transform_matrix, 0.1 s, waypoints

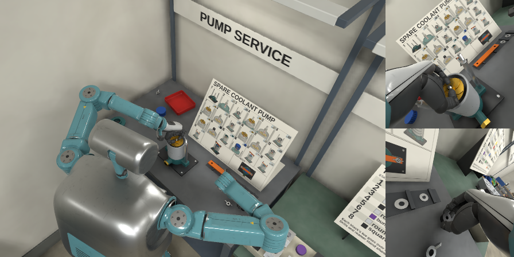R 389 -398 15, 0 0 -100, 25 -97 0, 18, tips 14 29 125, 25 61 126, 7 61 125. L 479 3 140, -3 -12 -99, -90 43 -2, 7, tips 18 -31 106, 18 -62 108, 6 -45 63. Base. Camera -255 -453 1240, 58 30 -76, 48 -88 3
right matrix: 0.969 0.247 0.001 0.389 0.247 -0.969 0.002 -0.398 0.002 -0.002 -1.000 0.015; gripper: 0.018; thumb: 0.014 0.029 0.125; index: 0.025 0.061 0.126; middle: 0.007 0.061 0.125
left matrix: -0.432 -0.901 -0.034 0.479 -0.894 0.432 -0.120 0.003 0.123 -0.022 -0.992 0.140; gripper: 0.007; thumb: 0.018 -0.031 0.106; index: 0.018 -0.062 0.108; middle: 0.006 -0.045 0.063
base: 0.000 0.000 0.000

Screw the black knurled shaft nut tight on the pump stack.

right matrix: 0.969 0.249 0.002 0.389 0.249 -0.969 0.003 -0.398 0.003 -0.002 -1.000 0.016; gripper: 0.004; thumb: 0.016 0.040 0.122; index: 0.023 0.054 0.124; middle: 0.007 0.059 0.124
left matrix: -0.430 -0.902 -0.046 0.479 -0.893 0.432 -0.129 0.004 0.136 -0.015 -0.991 0.141; gripper: 0.000; thumb: 0.017 -0.037 0.103; index: 0.019 -0.054 0.104
